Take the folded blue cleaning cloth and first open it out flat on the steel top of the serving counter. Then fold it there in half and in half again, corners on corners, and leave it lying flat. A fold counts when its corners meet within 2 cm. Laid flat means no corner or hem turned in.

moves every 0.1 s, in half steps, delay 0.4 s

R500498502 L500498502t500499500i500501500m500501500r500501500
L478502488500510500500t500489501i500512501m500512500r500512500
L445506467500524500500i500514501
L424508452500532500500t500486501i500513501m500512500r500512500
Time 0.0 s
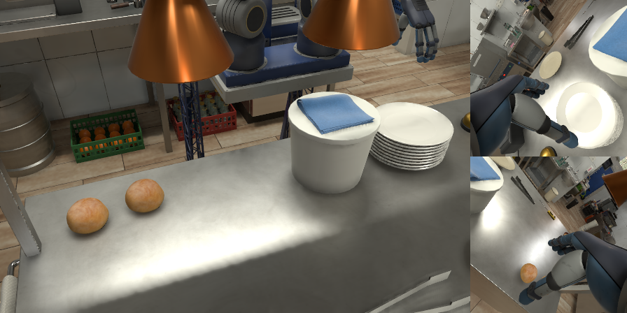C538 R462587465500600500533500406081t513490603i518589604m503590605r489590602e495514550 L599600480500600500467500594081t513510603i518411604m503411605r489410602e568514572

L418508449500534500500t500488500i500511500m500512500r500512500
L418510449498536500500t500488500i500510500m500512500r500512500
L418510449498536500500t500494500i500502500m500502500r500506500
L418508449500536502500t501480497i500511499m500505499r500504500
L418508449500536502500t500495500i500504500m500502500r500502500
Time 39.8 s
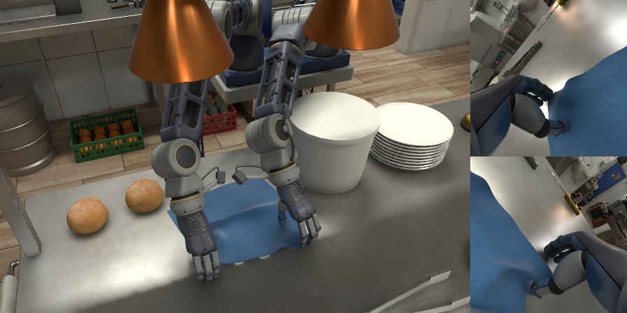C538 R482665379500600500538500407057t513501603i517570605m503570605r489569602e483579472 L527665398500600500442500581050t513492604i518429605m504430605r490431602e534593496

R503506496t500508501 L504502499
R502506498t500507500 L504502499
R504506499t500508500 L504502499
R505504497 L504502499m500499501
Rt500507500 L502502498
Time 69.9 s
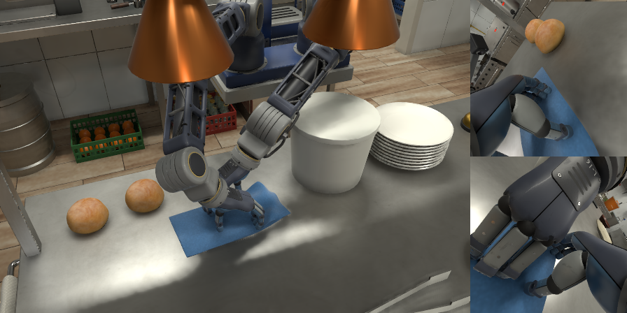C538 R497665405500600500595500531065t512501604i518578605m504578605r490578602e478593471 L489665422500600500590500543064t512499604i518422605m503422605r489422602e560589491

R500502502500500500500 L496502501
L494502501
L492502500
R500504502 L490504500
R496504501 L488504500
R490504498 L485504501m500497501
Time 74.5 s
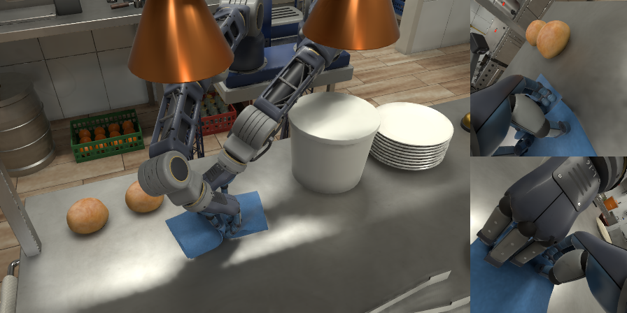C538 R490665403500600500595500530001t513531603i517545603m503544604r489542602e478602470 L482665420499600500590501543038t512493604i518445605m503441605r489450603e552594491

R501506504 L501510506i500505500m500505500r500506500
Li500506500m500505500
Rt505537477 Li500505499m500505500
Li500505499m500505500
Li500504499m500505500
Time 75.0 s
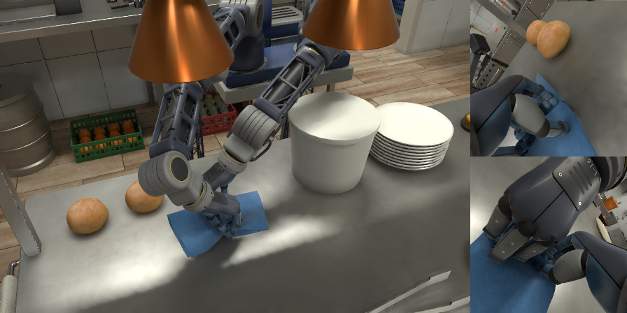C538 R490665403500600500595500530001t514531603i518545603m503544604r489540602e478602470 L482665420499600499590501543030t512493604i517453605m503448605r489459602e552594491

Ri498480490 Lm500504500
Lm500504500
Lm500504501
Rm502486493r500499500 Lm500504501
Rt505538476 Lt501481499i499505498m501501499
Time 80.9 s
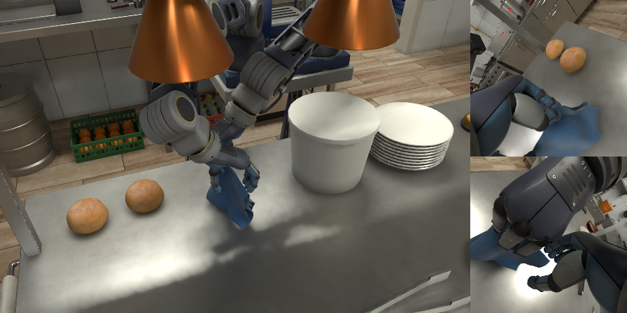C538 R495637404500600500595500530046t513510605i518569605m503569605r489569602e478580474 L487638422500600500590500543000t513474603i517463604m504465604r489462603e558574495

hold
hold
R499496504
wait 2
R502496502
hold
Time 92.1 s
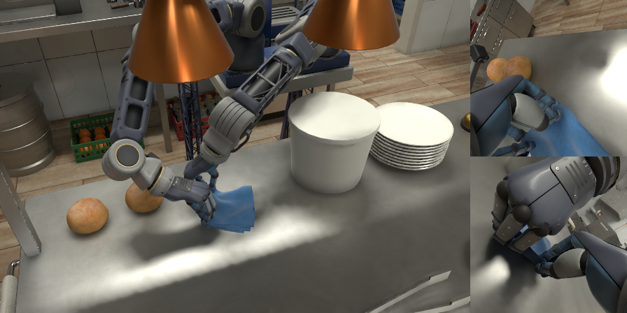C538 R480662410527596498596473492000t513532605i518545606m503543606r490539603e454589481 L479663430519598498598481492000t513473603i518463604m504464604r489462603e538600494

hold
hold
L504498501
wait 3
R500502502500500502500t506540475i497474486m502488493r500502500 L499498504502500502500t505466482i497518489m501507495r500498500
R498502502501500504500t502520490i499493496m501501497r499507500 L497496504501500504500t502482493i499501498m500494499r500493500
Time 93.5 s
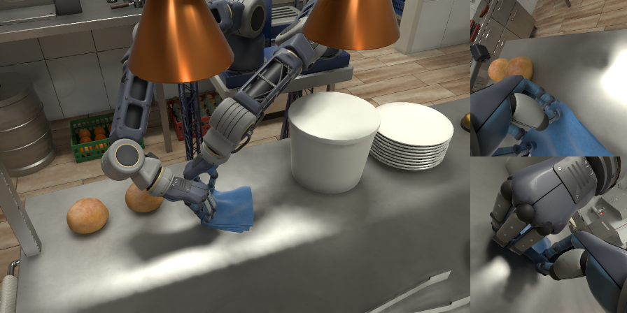C538 R479663410525597498596475492003t513533604i518549607m503548605r489546603e455589481 L478663430517598498598483492002t513471602i517456605m503456605r489455602e538600494

R497498504501500506500 L495498503499500504500t500499500
R498498502501500504500r500501500 L495498505499500506500t500502500i500498500m500498500r500497500
R498498502501500504500 L495496503501500506500
R495498503499500504500 L491494502501500506500
R497496504499500506500 L485494505501500506500m500499500
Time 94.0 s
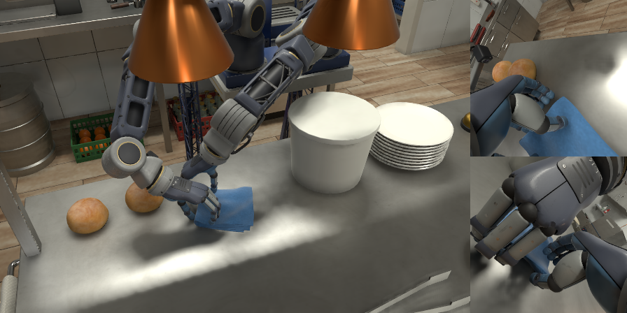C538 R478663410521598498598479492036t513515604i518564605m503564605r490562602e455587481 L477663430513599500599487492036t513485605i517437605m503437605r489437603e537601494

R497496504501500506500t500497500i500503500m500503500r500503500 L485490505501500506500t500503500i500497500m500497500r500498500
R495496503501500506500 L485484505501500506500
R493496503t500498500 L489474504499500506500i500498500m500498500
R491496502501500506500 L497456504
R489494502500500508500 L506444501500498502500
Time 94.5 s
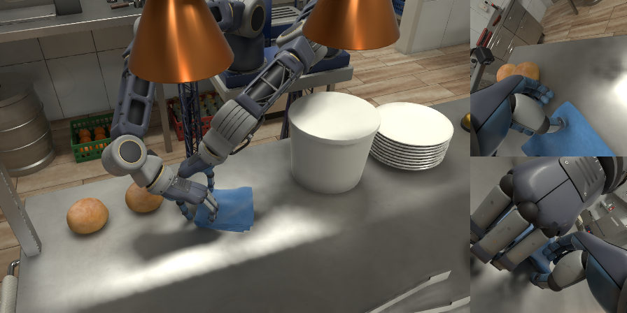C538 R477663410516599499598484492034t513515604i517562605m503563605r490563602e456585481 L474662430508600500599492492039t513487605i518435605m503435605r489434603e538602494

R489492504500500508500 L516444503500492500500
R487490504500500508500t500498500i500503500m500502500r500502500 L526448505500484500500
R491482502 L535458507500474502500e579436493
R495474503499500504500 L543468509500468502500
R499464504 L547470509500464502500
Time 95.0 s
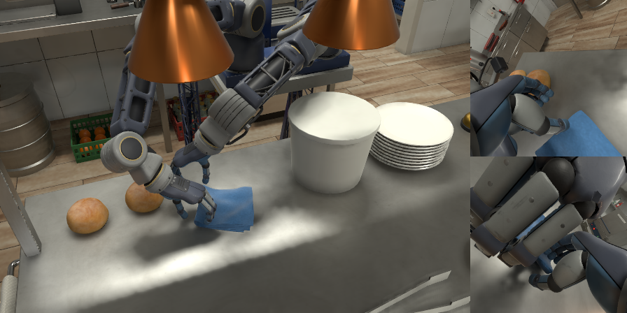C538 R474663410510599499599490492039t513513604i518565605m503566605r489566602e457584481 L472654430504600500600496492044t513489605i518432605m503432605r489433603e539597494

R504454503500500502500 L547472511500464502500
R505450497500502502500 L549474510500464502500
R506448491502506502500 L549472510500464502500
R505450483502514502500 L547472509500462502500
R503450476500520502500 L547472509500462502500
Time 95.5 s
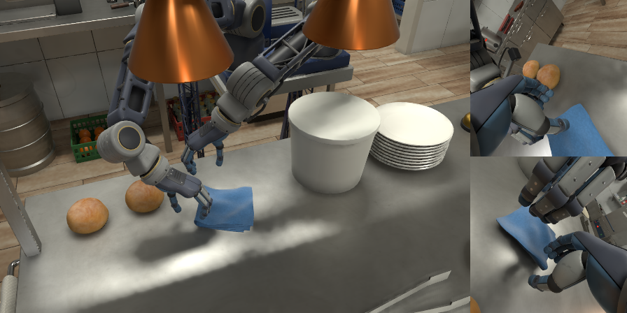C538 R472658411506600499600494492043t512512604i518568605m503567605r489568602e458579482 L481644432503600500599497517044t513489605i518432605m503432605r489433603e558579493

R502450470499524504500 L547472511500464500500
R503452466501526504500 L547472509500464500500
R503452466501526504500 L545472509500464502500
R500454469501524504500 L543474509500466502500
R502470482499516504500 L527482507500478500500
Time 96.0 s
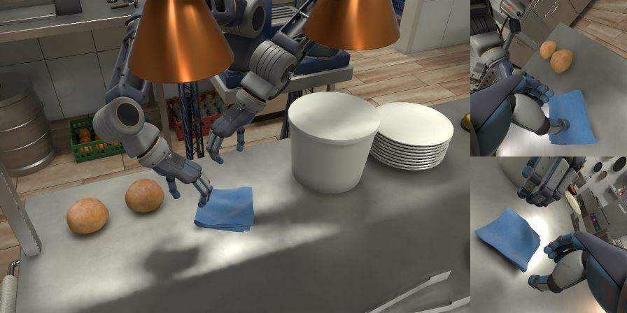C538 R473645407504600500598496482043t512512604i518568605m503567605r489568602e460572483 L494637434501600500587499550044t513489605i518432605m503432605r489433603e567560501

hold
hold
R500498502
hold
hold
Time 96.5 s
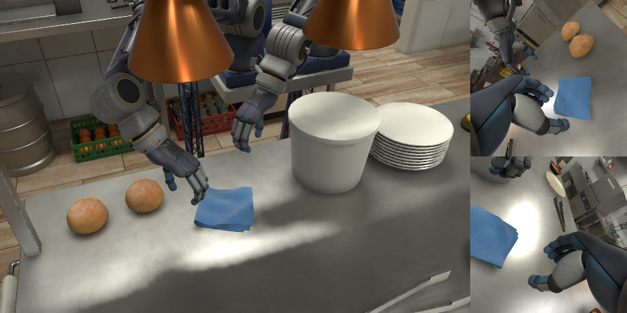C538 R473634398500600500592500462044t512511604i518568605m503567605r489568602e465569482 L505631436500600500568500573044t513489605i518432605m503432605r489433603e567546511

hold
hold
hold
L499498504
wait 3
R534528515497500504500t500495500i500504500m500504500r500504500
R564558527495500505500
R573568533495500507500t500496500r500504500
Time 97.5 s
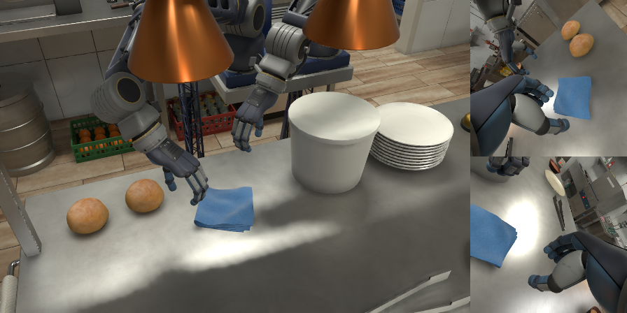C538 R473634398500600500592500462044t512511604i518568605m503567605r489568602e465569482 L505631436500600501568500573044t513489605i518432605m503432605r489433603e566545511

R566568529495500507500
R549564522497500506500
R530560514497500504500
R513554507e503524484
R505548505
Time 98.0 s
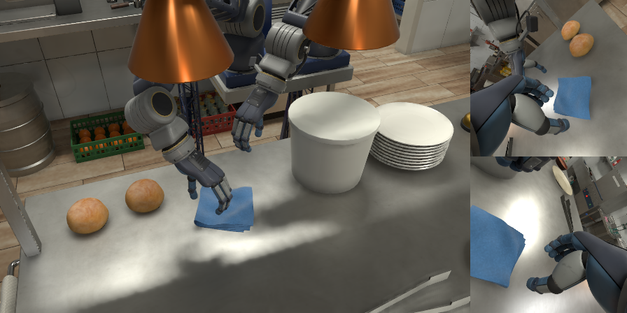C538 R485646403495600497592503462051t512507604i518571605m503571605r489572602e467563484 L505631436500600501568500573044t513489605i518432605m503432605r489433603e566545511

R500536502 L500498502
R500528502
hold
R502502502
hold
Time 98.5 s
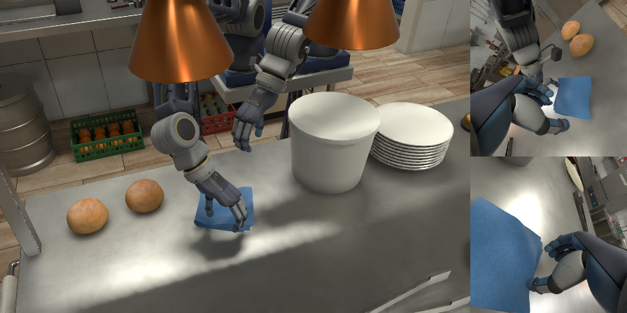C538 R491662405493600495592504462052t512507604i518572605m503571605r489572602e468567482 L505631436500600501568500573044t513489605i518432605m503432605r489433603e566545511

hold
R500500502
R500502502
R500504502
R500504502
Ri500500501
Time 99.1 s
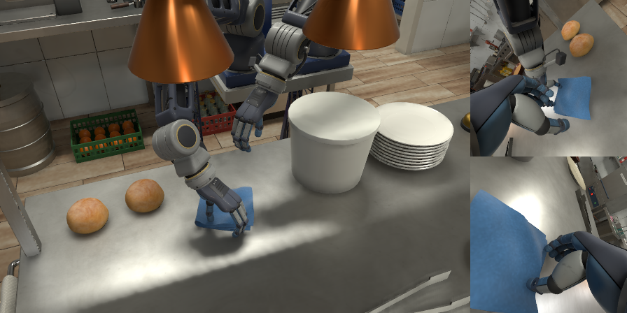C538 R491664405493600495592504462052t512507604i518572605m503571605r489572602e468569481 L505631436500600501568500573044t513489605i518432605m503432605r489433603e566545511

hold
Rt500501501
hold
R499504504t500499501i500503500m500502500r500502500
R497504504
R495504505t500496500i500506500m500504500r500504500
Rt501495499
R495504505t501493499i500508499m500504500r500504500
Rt501493499i500507499
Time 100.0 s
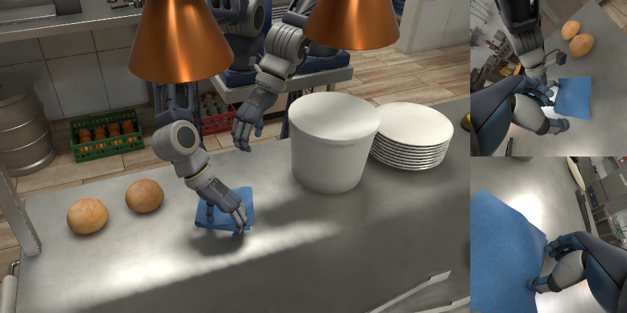C538 R491665405494600495592504462053t512506605i518572606m503572605r489573602e467570481 L505631436500600501568500573044t513489605i518432605m503432605r489433603e566545511

R497502506t500492499i500509499m500504500r500504500
R497502506
hold
R497502504t500501501
R497504504t500503501i501500500
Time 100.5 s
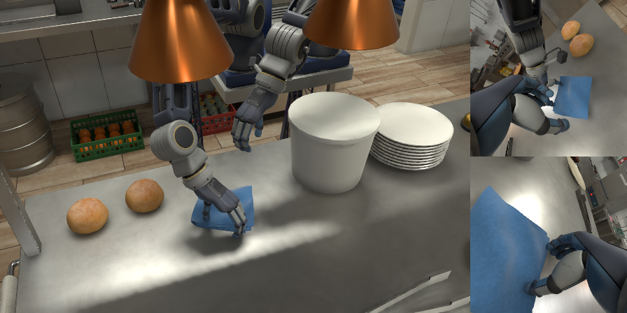C538 R490665405494600495592504462065t513500604i517579605m503577605r489578602e467570481 L505631436500600501568500573044t513489605i518432605m503432605r489433603e566545511

Ri500499500
Rt500507501i500495501m500498500r500495500
Rt500515501i500489502m500496500
Rt501523500i500485502m500493500
Rr500497500
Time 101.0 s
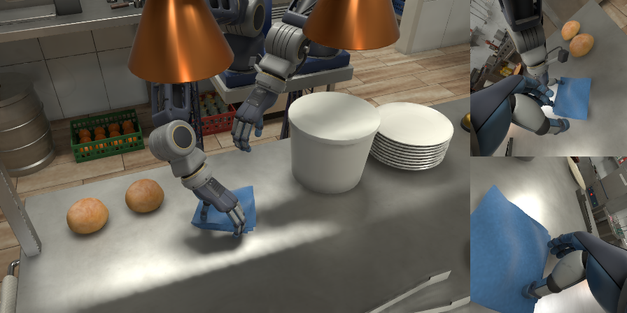C538 R489665406494600495592504462072t513497605i518585604m503579605r489580602e466570481 L505631436500600501568500573044t513489605i518432605m503432605r489433603e566545511

Rt501509499m500496500r500496500
Rt501506498i500489499m500494499r500492500
R500498502500500500500t501506498i500489499m500493499r500491500
R500490502t500502499i500493499m500496500r500495500
R499482504t500492501i500503500m500504501r500504500
R497472504502500502500t500483501i500511500m500510501r500511500
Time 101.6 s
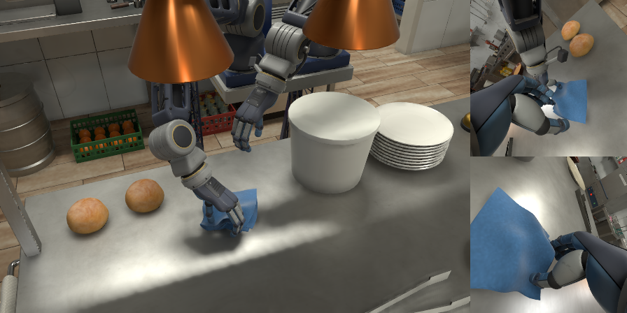C538 R489665406494600495592504462045t512516605i518575606m503573605r489574602e466570481 L505631436500600501568500573044t513489605i518432605m503432605r489433603e566545511

R496464501t500492500i500502500m500501500r500502500
R491454494500498498500t500493500i500503500m500502500r500502500
R482448490503496496500
R472440484505496497500i500502500r500502500
R465432481505494495500
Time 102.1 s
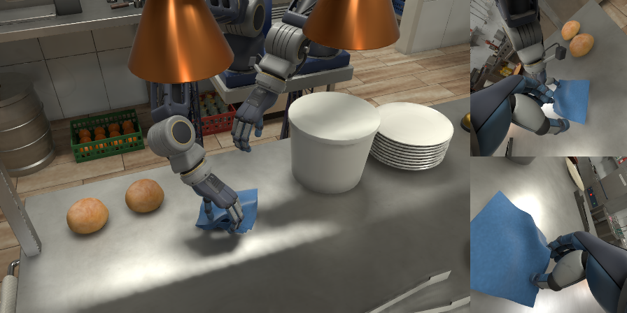C538 R489662406493600496592504462047t513512605i517571605m503572605r489572602e467568482 L505631436500600501568500573044t513489605i518432605m503432605r489433603e566545511

R461430478505494493500
R463434479505494495500
R478454488503496496500
R491480496
hold
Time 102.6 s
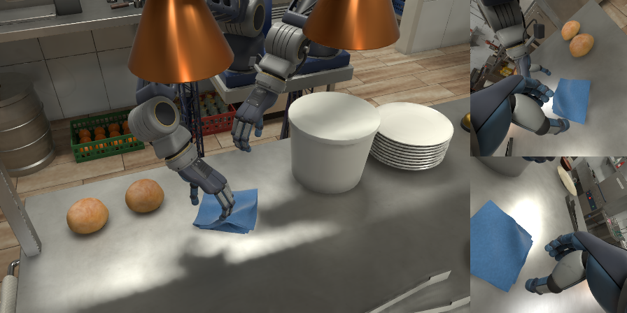C538 R483647402496600498594503465056t513505605i518574605m503573605r489574602e467566483 L505631436500600501568500573044t513489605i518432605m503432605r489433603e566545511

hold
hold
Rt508505501i501506499m500502500
Rt533523497i501516497m500513501r500507500
Rt546543484i503535487m500533496r499520498
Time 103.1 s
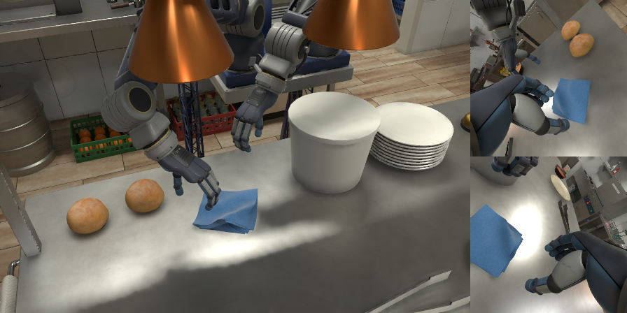C538 R478638399499600501595501468056t513505605i517574605m503573605r489574602e467570481 L504631436500600501568500573044t513489605i518432605m503432605r489433603e566545511

Rt538560469i504536482m500547484r497537488
Rt506563461i503527483m501541480r497535485
Rt490544470i502514488r497526483
Rt485522485i501504496m500506494r499508493
Rt492505498i498494506m500497502
Rt496492506i493472519m499472516r500484511
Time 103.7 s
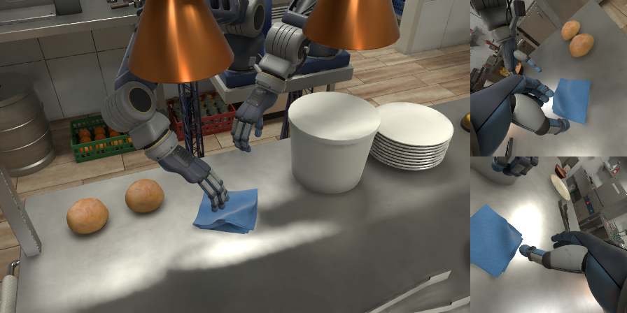C538 R478638399499600501595501468050t560542592i520605595m503604602r488594600e467570481 L504631436500600501568500573044t513489605i518432605m503432605r489433603e566545511

Rt492480511i492445522m500430509r502448513
Rt483469508i495438514m501419480r505423487
Rt474462499i499452503m502439462r506435460
Rt479471494i500474498m502476468r504467458
Rt486481496m501495487r501493476
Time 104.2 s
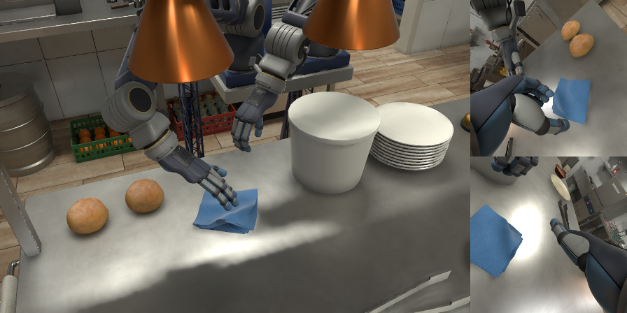C538 R478638399499600501595501468019t549583566i519610592m503620593r486614589e467570481 L504631436500600501568500573044t513489605i518432605m503432605r489433603e566545511

Rt494494497i500496499m500498494
R504498503t497496499i500495499m500500495r500500497
R529512510500498500500t498498499
R560532516500494500500t498498499
R578542519498492500500
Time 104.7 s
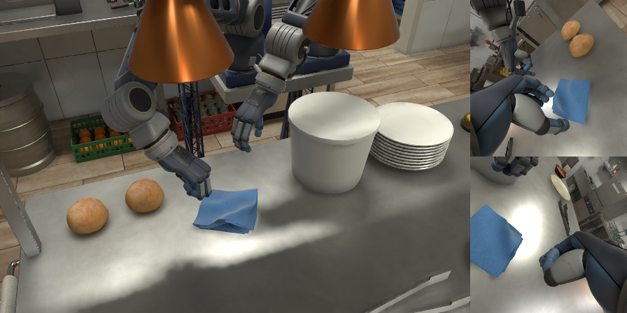C538 R478638399499600501595501468000t522541569i514545606m505537567r492534558e467570481 L504631436500600501568500573044t513489605i518432605m503432605r489433603e566545511

R582542520498494500500
R576542519500494500500
R570544518500494500500
R552546514
R531546510
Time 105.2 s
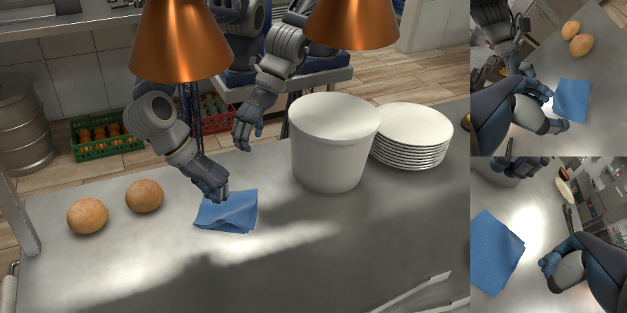C538 R488644401500600500596500471000t518537568i515539604m505537562r492534555e469568481 L505631436500600501568500573044t513489605i518432605m503432605r489433603e566545511

R513544505500498498500
R506540503
R500532502498500500500
R500524502
R500512502
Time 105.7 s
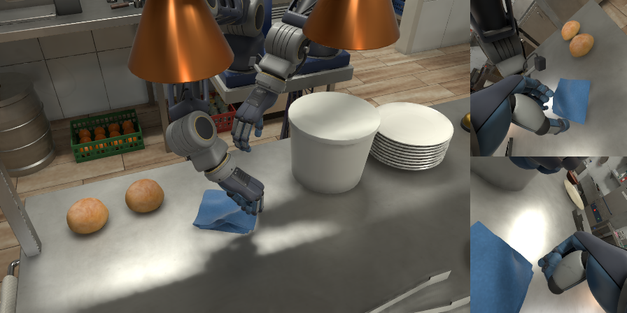C538 R504657405499600500597501474000t517537567i515539604m505537562r492534555e473569479 L504631436500600501568500573044t513489605i518432605m503432605r489433603e566545511

hold
hold
hold
R502500502
R502504502
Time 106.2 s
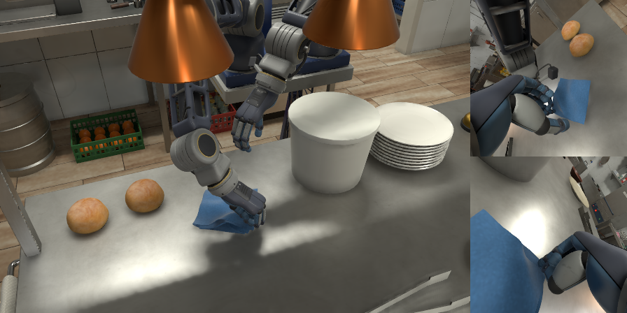C538 R504665405500600500597500475000t517537567i515539604m505537562r492534555e473575477 L505631436500600501568500573044t513489605i518432605m503432605r489433603e566545511

hold
R500502502
hold
R499502504
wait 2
R498502502i500503501
R496500501
R494500501
R494502501i499504501
R494500501
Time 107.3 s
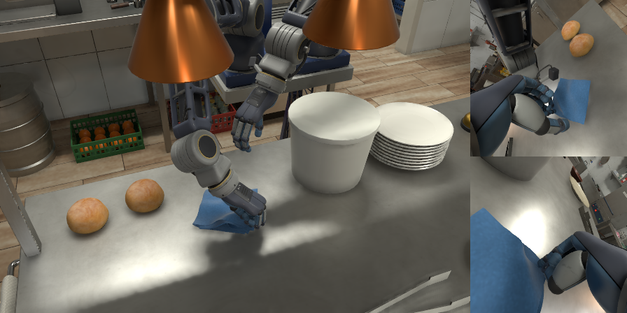C538 R505665405500600500597500475000t517537567i515538604m505537562r492534555e473575477 L505631436500600501568500573044t513489605i518432605m503432605r489433603e566545511

R492500500
R492500498i499504501
R494500499i499505501
hold
hold
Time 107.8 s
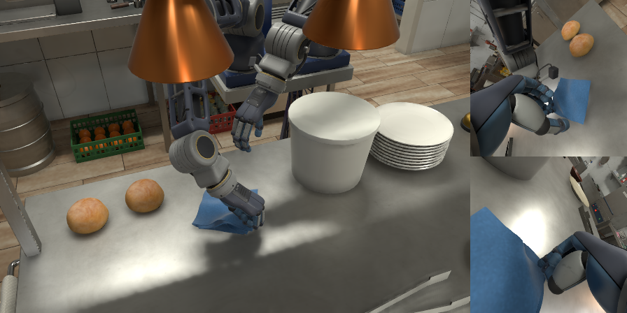C538 R504665404500600500597500475000t517537567i515539604m505537562r492534555e472576477 L505631436500600501568500573044t513489605i518432605m503432605r489433603e566545511

Ri499505502
Ri499506502
Ri499505501
hold
R500496502
R500488502i500501500
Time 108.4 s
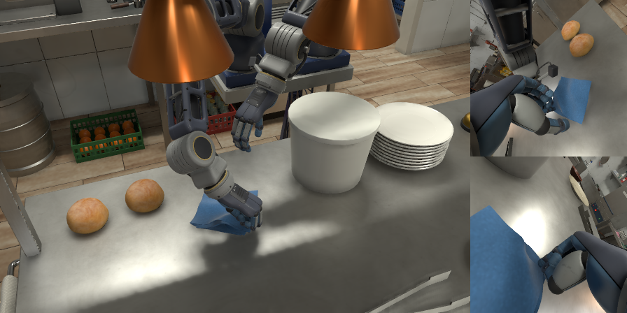C538 R503665404500600500597500475000t517537567i515540604m505537562r492534555e472576476 L505631436500600501568500573044t513489605i518432605m503432605r489433603e566545511

R502476502i500501501
R500466502i500497500
R494462501i501496499
R478458500i500497499
R460452496500502500500
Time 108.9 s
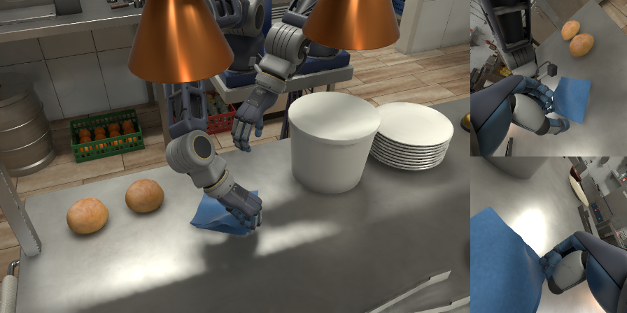C538 R502664404500600500597500475000t517537567i514543605m505537562r492534555e472576477 L505631436500600501568500573044t513489605i518432605m503432605r489433603e566545511

R444448493500504500500
R435444489
R433442489502504500500
R434446491
R456462495500502500500
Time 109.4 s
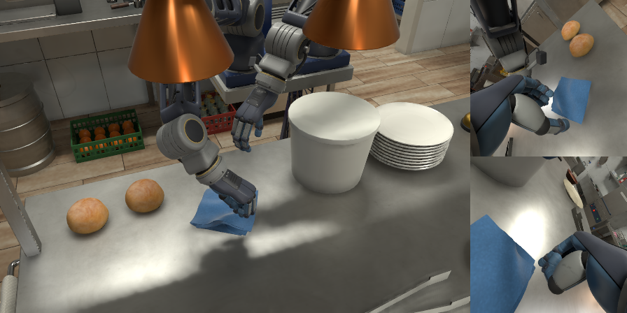C538 R498654403500600500597500474000t517537567i514540605m505537562r492534555e471571479 L505631436500600501568500573044t513489605i518432605m503432605r489433603e566545511

hold
hold
L502498502
hold
Lt508495500i500494500m500498500r500499500
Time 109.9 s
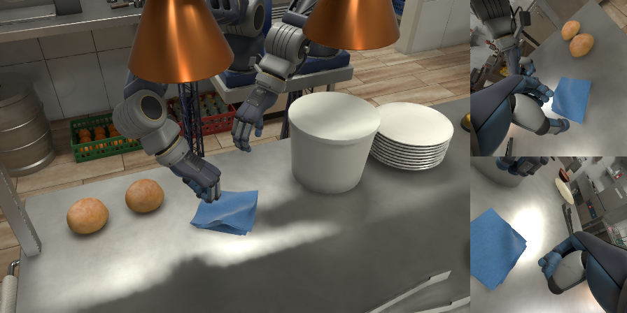C538 R482641400500600500596500472000t517537567i514540605m505537562r492534555e467570481 L505631436500600501568500573044t513489605i518432605m503432605r489433603e566545511

Lt531481496i501480498m500486502r500492500
R500496502 Lt544461484i503459486m500463497r499476498
Lt537446470i504457479m500448485r497459489
Lt508441461i504471482m501459483r496457482
Lt491457470r497473485
Lt488476482i501493493m501491492r499491493
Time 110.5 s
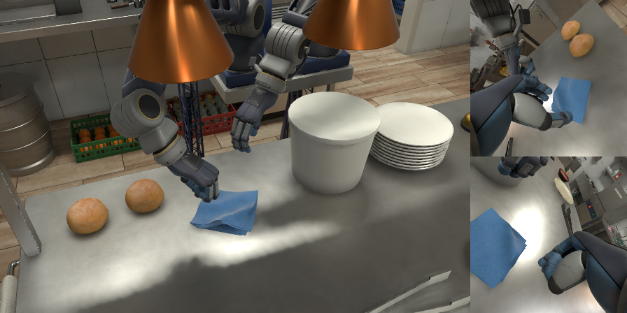C538 R481641400500600500596500471000t517537567i514540605m505537562r492534555e467570481 L505631436500600501568500573046t531480604i518420605m503424607r489428603e566545511

Lt494493494i498502502m500498498r500499499
Lt497508506i493524518m499527514r501514509
Lt492522512i492554525m499570508r503552512
Lt483533510i495570516m501582480r505578487
Lt473539499i498551505m502559462r505566460
